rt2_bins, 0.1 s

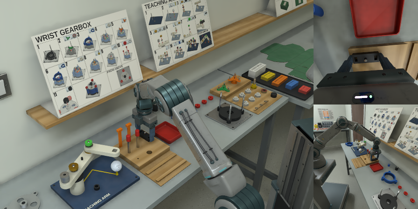R 212 -592 40, 0 0 -100, -51 86 0, 77. Base. Camera 473 632 989, -21 -82 -54, -97 25 0

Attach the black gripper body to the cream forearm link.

0 128 128 135 128 128 127 100 128 128 128
